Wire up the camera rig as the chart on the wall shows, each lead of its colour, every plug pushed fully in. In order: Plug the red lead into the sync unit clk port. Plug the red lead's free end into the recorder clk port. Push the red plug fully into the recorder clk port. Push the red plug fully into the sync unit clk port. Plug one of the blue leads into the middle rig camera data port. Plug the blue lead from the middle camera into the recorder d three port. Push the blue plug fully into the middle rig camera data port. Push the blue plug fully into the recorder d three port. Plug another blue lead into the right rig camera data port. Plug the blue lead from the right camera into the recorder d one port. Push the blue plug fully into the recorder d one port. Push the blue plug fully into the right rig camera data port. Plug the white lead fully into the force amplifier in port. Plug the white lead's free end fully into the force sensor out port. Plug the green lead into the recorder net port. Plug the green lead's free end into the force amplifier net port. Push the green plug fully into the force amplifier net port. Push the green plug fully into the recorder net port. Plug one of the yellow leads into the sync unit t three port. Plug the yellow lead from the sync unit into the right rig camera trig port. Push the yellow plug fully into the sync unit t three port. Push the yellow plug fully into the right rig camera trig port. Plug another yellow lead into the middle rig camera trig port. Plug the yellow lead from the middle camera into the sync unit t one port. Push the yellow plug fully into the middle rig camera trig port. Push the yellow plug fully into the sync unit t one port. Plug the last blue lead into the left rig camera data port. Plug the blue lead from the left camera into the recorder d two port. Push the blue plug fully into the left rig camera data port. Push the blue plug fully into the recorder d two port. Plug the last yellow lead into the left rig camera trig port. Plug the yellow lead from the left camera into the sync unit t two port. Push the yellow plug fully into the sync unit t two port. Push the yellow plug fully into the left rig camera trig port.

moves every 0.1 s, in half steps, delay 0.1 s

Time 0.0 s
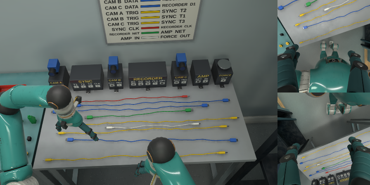C555 R517716307500600500405500533126t500425646i512574647m488574647e548675242 L442713348500600500595500467126t500575645i512426647m488426647e379691365

hold
R500494500 L499494498
R499480498e494480494 L499480498e499480496
R498464497e493464493 L499462498502500499500e497462492
R499452498502500499500e494456494 L501452497e499454491
R500450500e493456497 L500450500e501454490
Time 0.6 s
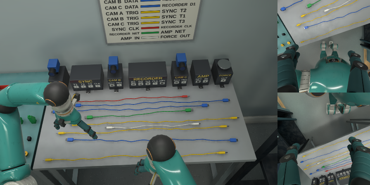C555 R517710307500600500405500533126t500425646i512574647m488574647e547671241 L442707348501600501595500468126t500575645i512426647m488426647e379686364

R500454500e494458499 L500454500e499456491
R500460500e497460499 L500460500e500460493
R501468502e500460500 L501470502e498464497
R502484503498500501500e500468500 L502484503498500501500e494474499
L501498504
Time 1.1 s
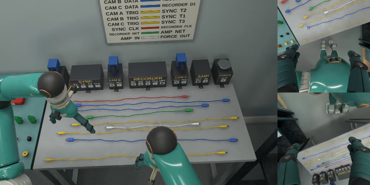C555 R517698307500600501405500533126t500425646i512574647m488574647e546659240 L442696348501600501595500467126t500575645i512426647m488426647e379675362

R501502502
L500500500
hold
hold
hold
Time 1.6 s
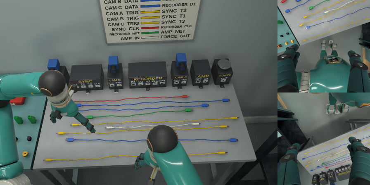C555 R517699307500600500405500533126t500425646i512574647m488574647e546657240 L442696348500600500595500467126t500575645i512426647m488426647e378674362

L501502497497500499500
L503506493493500497500
L506508491489502495500
L508512487486502493500
L511514483482500490500e483512504
L513514480478500488500e479510502
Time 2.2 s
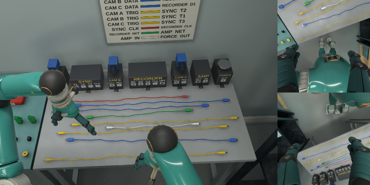C555 R517699307500600500405500533126t500425646i512574647m488574647e546657240 L444698346504600493594494467126t500575645i512426647m488426647e378676363

L513514477474500486500e479516504
L516514473470498484500e476522506
L519510471466496481500e473524506
L521504470464494481500e473526506
L522500469460492479500e469526504
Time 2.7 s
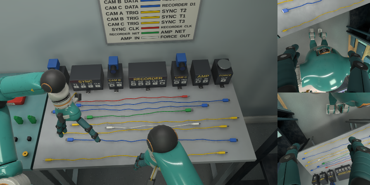C555 R517699307500600500405500533126t500425646i512574647m488574647e546657240 L448701339518593468592473472126t500575645i512426647m488426647e372680364

L525494469456490476500e465526501
L527488475453484476500e462530501
L530480483450480475500e462534501
L532472491447476475500e460532497
L534468504447470475500e458532494
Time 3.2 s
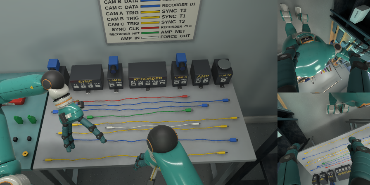C555 R517699307500600500405500533126t500425646i512574647m488574647e546657240 L456698331542567438585447501126t500575645i512426647m488426647e363688365

L532464520446464476500e453534490
L532464539444458477500e452530486
L531468558444452480500e452526481
L528476580443448482500e454526480
L520488599441442486500e454528477
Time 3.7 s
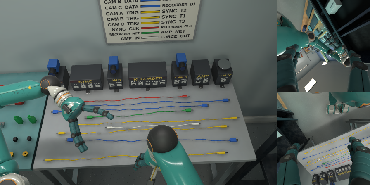C555 R517699307500600500405500533126t500425646i512574647m488574647e546657240 L466688338576520438561445557126t500575645i512426647m488426647e351696362

L510506618442438492500e452526474
L497528631444434498500e454520470
L482550641445430503500e455518467
L465570643445428507500e458512465
L447582642446428512500
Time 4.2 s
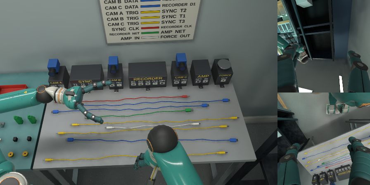C555 R517699307500600500405500533126t500425646i512574647m488574647e546657240 L467692372599493489510486599126t500575645i512426647m488426647e339702354

L432586638446428516500
L420582629446428516500e475502473
L410570619448430515500e485500481
L406564600447436513500e487498484
L401556579445440515500e492494488
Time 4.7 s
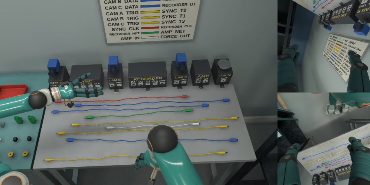C555 R517699307500600500405500533126t500425646i512574647m488574647e546657240 L448714410584517552446531578126t500575645i512426647m488426647e331703347

L403560552443446516500e493496490
L407560525443452516500e495496492
L412562500442458517500e496498493
L419558479439466516500e496496493
L428552463439470513500e498500497
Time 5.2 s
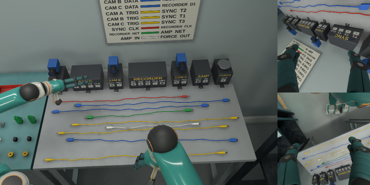C555 R517699307500600500405500533126t500425646i512574647m488574647e546657240 L421732421549559564415548521126t500575645i512426647m488426647e329702343

L435542456443468511500
L444534458445464507500
L451524462448458505500
L456518469454454506500e509512518
L459512477459450507500e511516521
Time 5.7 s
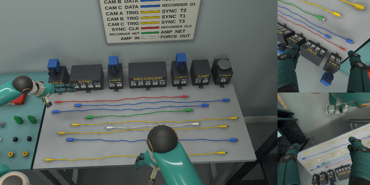C555 R517699307500600500405500533126t500425646i512574647m488574647e546658240 L403743410527589536414539468126t500575645i512426647m488426647e329702343

L463512484466450506500e510516519
L468508488473454506500e508516516
L471506488476458506500
L475504488479462509500
L479502490484464508500
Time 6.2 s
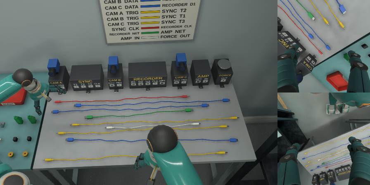C555 R517699307500600500405500533126t500425646i512574647m488574647e546657240 L393746404511598515437518425126t500575645i512426647m488426647e331705348

L480502492486468507500e508512512
L483502492487474506500e507512510
L486502493490478507500e505510508
L488498493492482505500e503504505
L491500494493486504500e503504505
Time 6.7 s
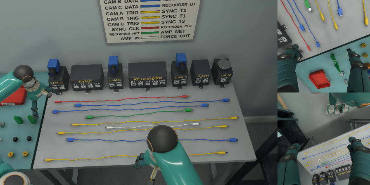C555 R517699307500600500405500533126t500425646i512574647m488574647e546658240 L388747401502600503460504408126t500575645i512426647m488426647e333708350

L493500497497492502500e502504503
L496502498498496501500
hold
L500500500
hold
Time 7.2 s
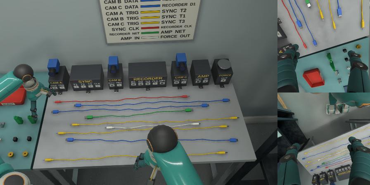C555 R517699307500600500405500533126t500425646i512574647m488574647e546657240 L386747400500600500467500406126t500575645i512426647m488426647e333708351

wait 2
R498502501501500502500
R498504504502500506500
R494504506502500511500
R490506511505500516500e512508497
R485508514507500522500e516512495
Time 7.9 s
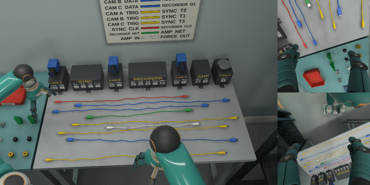C555 R516700308494600501406494533126t500425646i512574647m488574647e547658241 L386747400500600500467500406126t500575645i512426647m488426647e333708351

R483508518509500528500e520516494
R481508522510502534500e526520495
R479504526512502537500e530524495
R476502530513504542500e533528495
R475496535515506548500e536532496
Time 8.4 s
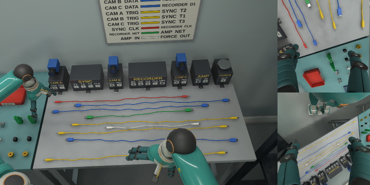C555 R510701314465593511412464532126t500425646i512574647m488574647e553663239 L386747400500600500467500406126t500575645i512426647m488426647e333708351

R477490541517510551500e539536498
R479484548516514554500e542540499
R484480551517516558500e543546500
R492476558516520561500e543550503
R501472564515524562500e545554506
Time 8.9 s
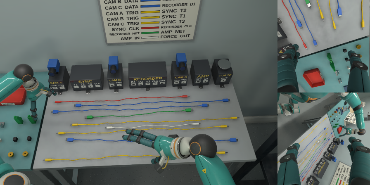C555 R503697327427562529446422532126t500425646i512574647m488574647e564673239 L386747400500600500467500406126t500575645i512426647m488426647e333708351

R513472571510530563500e544558512
R525480575506534563500e541560516
R537492581500538565500e541564519
R546506585493540562500e537566524
R553528587485542558500e533568529
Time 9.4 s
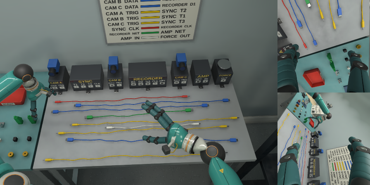C555 R509690348418512556510407535126t500425646i512574647m488574647e575688243 L386747400500600500467500406126t500575645i512426647m488426647e333708351

R555556588477544556500e529566533
R550582584466544551500
R542604578459544544500
R542606568458544535500
R545586554461540521500e508538531
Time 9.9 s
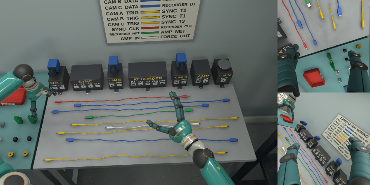C555 R523711371445500584565437542126t500425646i512574647m488574647e583707252 L386747400500600500467500406126t500575645i512426647m488426647e333708351

R549566538462536511500e503514519
R542564520459528503500e501510516
R530570506457520500500e502510513
R517576493453514497500e500512519
R516574485451510491500e500510522
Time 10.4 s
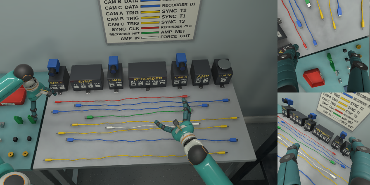C555 R534731379468532589579457543126t500425646i512574647m488574647e584713258 L386747400500600500467500406126t500575645i512426647m488426647e333708351

R524562482455506482500e500506522
R536550481458502473500e499504524
R538540478460498471500
R535530473461496473500
R527526465462492475500
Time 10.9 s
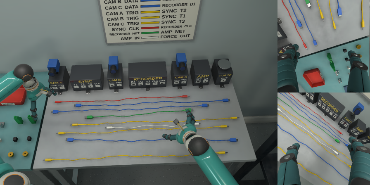C555 R542747373481569570572462557126t500425646i512574647m488574647e584715264 L386747400500600500467500406126t500575645i512426647m488426647e333708351

R524520460463490476500
R520514458462488479500
R516508456464486481500
R514504455466484484500
R512500456468484488500
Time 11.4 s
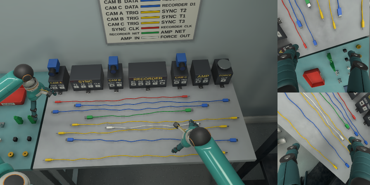C555 R548751361491591541557471577126t500425646i512574647m488574647e583714270 L386747400500600500467500406126t500575645i512426647m488426647e333708351

R510494457471484488500
R510492460472484490500
R509490463473486491500
R507490467476486492500
R505488471481486493500
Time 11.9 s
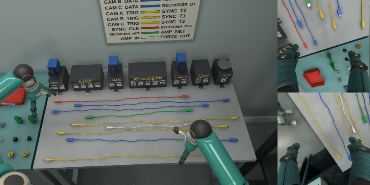C555 R551750349497599515543488590126t500425646i512574647m488574647e582713274 L386747400500600500467500406126t500575645i512426647m488426647e333708351

R504488473483488497500
R505490478486492497500
R503492483489494498500
R502496489491494497500
R501498494
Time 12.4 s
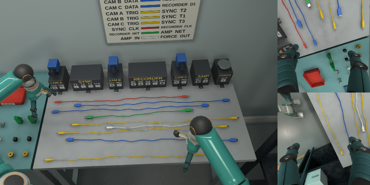C555 R552747343499600502534499594126t500425646i512574647m488574647e582712277 L386747400500600500467500406126t500575645i512426647m488426647e333708351

hold
hold
hold
B503498503
B508493510
B515486519
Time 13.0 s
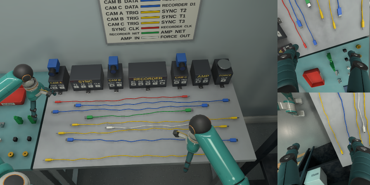C555 R552746343500600500533500594126t500425646i512574647m488574647e582712278 L385747400500600500467500405126t500575645i512426647m488426647e334708351

B521480526
B527476533
B532472538
B536469543
B538468546
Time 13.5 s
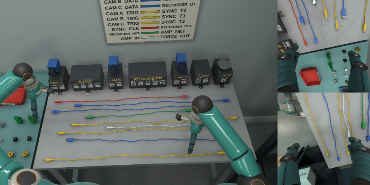C555 R557747365500600500521500598126t500425646i512574647m488574647e593712301 L385747402500600500479500402126t500575645i512426647m488426647e338708347

B539467547
B539467547
B537468545
B534470542
B530474537
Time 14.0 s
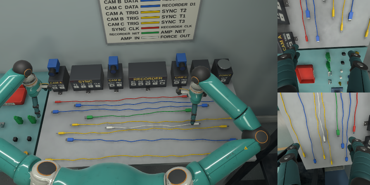C555 R559747399500600500504500600126t500425646i512574647m488574647e605712342 L383747406500600500496500400126t500575645i512426647m488426647e347708343

B525478531
B519483524
B513488516
B506495507
hold
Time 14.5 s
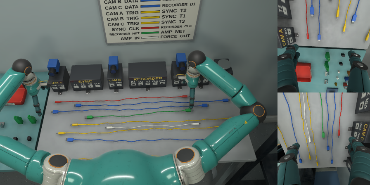C555 R558747418500600500495500600126t500425646i512574647m488574647e609712368 L382747407500600500506500400126t500575645i512426647m488426647e352708341

hold
hold
hold
hold
hold
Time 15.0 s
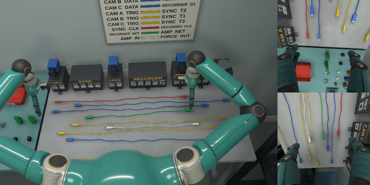C555 R557747417500600500495500600126t500425646i512574647m488574647e609712369 L382747407500600500505500400126t500575645i512426647m488426647e352708341

R502512513t500502500i500499500m500499500 L500510514t500498500i500502500m500502500
R503526529t500510500i500490500m500490500 L501522531t500490500i500510500m500510500
R503538548t500512500i500488500m500488500 L503538548t500488500i500512500m500512500
R502544558t500511500i500489500m500489500 L505548562t500489500i500511500m500511500
R504552564t500508499i500490499m500490499 L506554570t500492500i500511500m500511500
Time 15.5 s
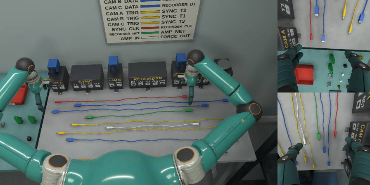C555 R558753425500600500495500600110t500436646i512563647m488563647e608714372 L382753415500600500505500400111t500565646i512437647m488437647e354712346

R502556565t500506500i500489500m500489500 L507556572t500494500i500511500m500511500
R502558554t500505500i500489500m500489500 L505556559t500495500i500511500m500511500
R502556539t500506500i500488500m500488500 L503552541t500494500i500511500m500511500
R502546521t500507500i500489500m500489500 L502542521t500493500i500511500m500511500
R500534507t500508500i500489500m500489500 L503532508t500492500i500511500m500511500
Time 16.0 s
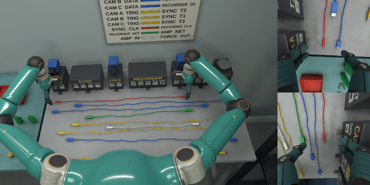C555 R558768439500600500495500600084t500445646i512547647m488547647e601723379 L383767430500600499505499400085t500555646i512453647m488453647e360721360

R501516502t500508500i500488500m500488500 L501520502t500492500i500511500m500511500
R500506500t500509500i500488500m500488500 Lt500491500i500512500m500512500
R500500500t500509500i500488500m500488500 Lt500491500i500512500m500512500
Rt500509500i500488500m500488500 Lt500491500i500512500m500512500
Rt500511500i500488500m500488500 Lt500489500i500512500m500512500
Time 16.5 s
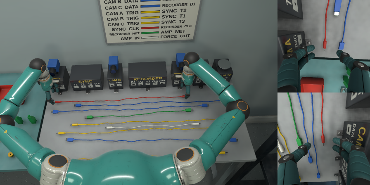C555 R558771439500600500495500600055t500458646i512530647m488530647e601725379 L383771431500600500505500400055t500542646i512470647m488470647e361723360

Rt500512500i500494500m500494500 Lt500488500i500506500m500506500
Rt500512500i500495500m500495500 Lt500487499i500505499m500505499
Rt500513500 Lt500487499
Rt500508498i500492498m500492498 Lt500492498i500509498m500509498
Rt500503500i500499500m500499500 Lt500497500i500501500m500501500
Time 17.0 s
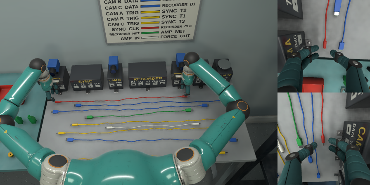C555 R558771439500600500495500600027t500476646i512520647m488520647e601725379 L383771431500600500506500400027t500524645i512479646m488479646e361723360

Rt500502500 Lt500494498i500504499m500504499
Lt500484495i500510497m500510497
Lt500499500i500501500m500501500
Ri500501500m500501500 Lt500504502i500495501m500495501
Li500492502m500492502
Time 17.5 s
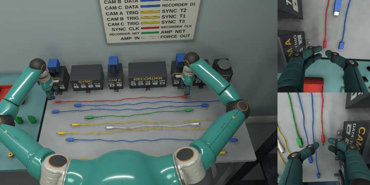C555 R559771439500600500495500600023t500479646i512519647m488519647e601725379 L383771431500600500506500400011t500515643i512487645m488487645e361723360

hold
Li500498501m500498501
hold
R500502500 L500502500
R503516501 L502516499
R506530501 L505532497
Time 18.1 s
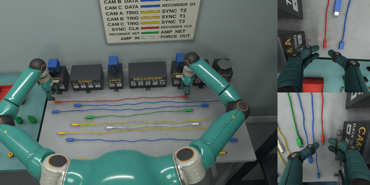C555 R559772439500600500495500600024t500479646i512520647m488520647e601725379 L383771431500600500506500400023t500520645i512480647m488480647e361723360

R507538500499502498500 L505544497
R508540497 L503544498
R505532497 L503536498
R503524498 L502524499e499502498
R502518499 L500518500
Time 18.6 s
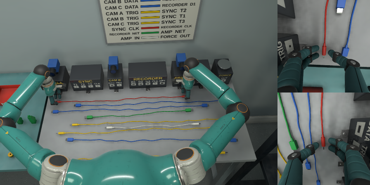C555 R560781439501600500496500600024t500479646i512520647m488520647e602728378 L385782430500600500505500400023t500520645i512480647m488480647e360728359

R499516498 L498514501
R499510498
R500506500498500501500
R500506500 L499508498
hold
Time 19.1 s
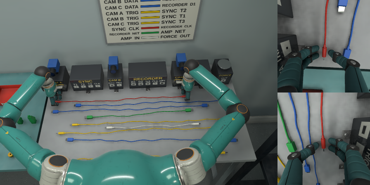C555 R560783439500600500496500600023t500479645i512520646m488520647e602729378 L384783430500600501506501400023t500520645i512480647m488480647e360728359

Lt500501501
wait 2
R499504498 L499506498t500502501
hold
R501504497
Rt500504500i500496500m500496500 Lt500497500i500504500m500504500
Rt500505500i500495500m500495500 Lt500495500i500505500m500505500
Rt500505500 Li500505500m500505500
Rt500505500i500495500m500495500 L500506500t500495500i500505500m500505500
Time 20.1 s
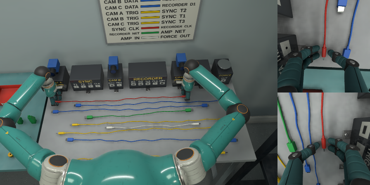C555 R560783439500600500495500600018t500482645i512517647m488517647e602729377 L384783430500600500506500400019t500518645i512483647m488483647e360728359

Rt500505500i500495500m500495500 Lt500495500i500505500m500505500
Rt500505500i500495500m500495500 Lt500495500i500505500m500505500
Rt500505500i500495500m500495500 Lt500495500i500505500m500505500
Rt500502499i500499499m500499499 Lt500498499i500501499m500501499
Rt500506497i500496498m500496498 Lt500494497i500504498m500504498
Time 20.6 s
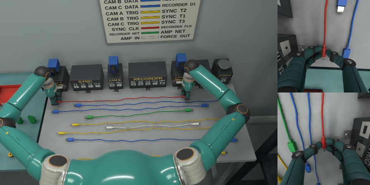C555 R560783438500600500495500600008t500487646i512512647m488512647e602729377 L384783430500600500506500400008t500513646i512488647m488488647e360727359

Rt500509496i500493497m500493497 Lt500490496i500507497m500507497
R498502501t500511495i500492497m500492497 L500504500t500489496i500508497m500508497
R500492500 L500492500t500490496
R498478501m500492497e499482503 L503478501i500508497m500508497
R496460501 L506462501
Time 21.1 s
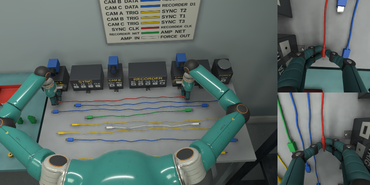C555 R560783438500600499495501600006t500488645i512511646m488511646e602729377 L385783430500600500505500400006t500512645i512489646m488489646e360727359

R493452500 L507456500
R494460499 L507462500
R494472499 L506472501
R496486501 L503484501
hold
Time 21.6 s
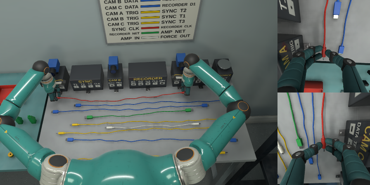C555 R559773438500600499496501600006t500488645i512511646m488511646e602724378 L386773430500600500505500400006t500512645i512489646m488489646e361724360

hold
hold
R496486498500494500500 L504486499500506500500
R489472498500486500500 L512472497500512500500
R481472493500478500500 L527472494500522500500
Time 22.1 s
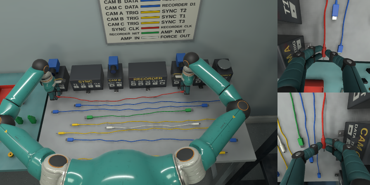C555 R558770438500600499492501600006t500488645i512511646m488511646e601724379 L387770430500600500503500400006t500512645i512489646m488489646e361723360

R475480490500470500500 L538480492498530501500
R471488488500466500500 L544488490498534501500
R468492485500464500500 L544490490499536498500
R468492485500462500500 L544494490499538498500
R471490488500462500500 L546494489500538500500
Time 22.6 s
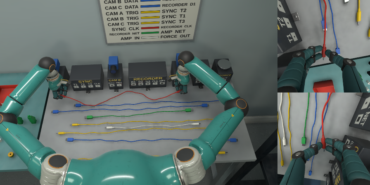C555 R551766435501600500463500593006t500488645i512511646m488511646e599723381 L397766428500600500473500404006t500512645i512489646m488489646e363722363

R470492491500462500500 L546494489500538500500
R468494492498462501500 L545494492500538500500
R467496493498464501500 L547496498499538498500e518498520
R466496496500464500500 L544496502499536498500e519496521
R465498501500462500500e483492514 L545496504500536500500
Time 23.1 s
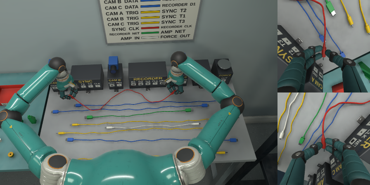C555 R542764433500600500433501574006t500488645i512511646m488511646e596723384 L410764426500600499441500419006t500512645i512489646m488489646e366723367

R467500505500462500500e483482514 L545496504500536500500
R467500505500462500500e483484514 L547496505502538499500e520490520
R467504505500464500500 L544500509500538500500e525488524
R469500511501464502500 L544498512500538500500e529492526
R469500515501462502500 L545500514500536500500
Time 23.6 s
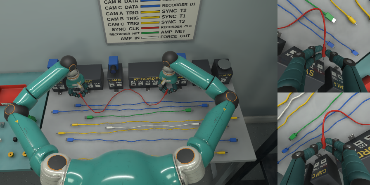C555 R533764434501600500411501546006t500488645i512511646m488511646e590720388 L422763428500600500416500445006t500512645i512489646m488489646e372721373

R468504514500462500500 L544502516500536500500
R468502514500464500500 L544502516502538499500
R468504514500464500500 L543504515502538499500
R468506516500464500500 L541504516500536500500
R469516523500466500500 L538516521500532500500
